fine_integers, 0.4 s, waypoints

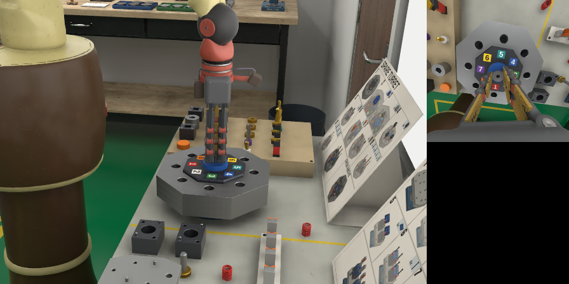R 407 -407 82, 0 1 -100, -19 -98 -1, 27. Base. Camera 119 -1421 572, 25 88 -41, 96 -26 2
40656,-40650,8188,-31212,2958,14,2661,0,0,0

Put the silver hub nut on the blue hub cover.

40748,-40694,8040,-31174,3166,-62,1855,7,-36,5
